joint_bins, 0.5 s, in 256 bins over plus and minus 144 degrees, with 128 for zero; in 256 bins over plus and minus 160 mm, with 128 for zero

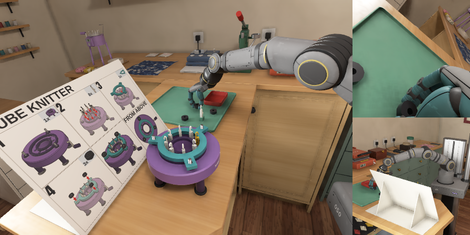R joints 36 56 -16 53 28 37 -24, 545 -421 31, 0 0 -100, 83 -56 0, 19, tips 13 23 104, 17 54 106, 4 56 105. Torso joints 539. Base. Camera 439 299 425, 23 -82 -52, -97 -20 -11

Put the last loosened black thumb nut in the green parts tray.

128 128 128 129 128 127 127 13 128 128 128 128 128 128 128 128 128 128 128 128 128
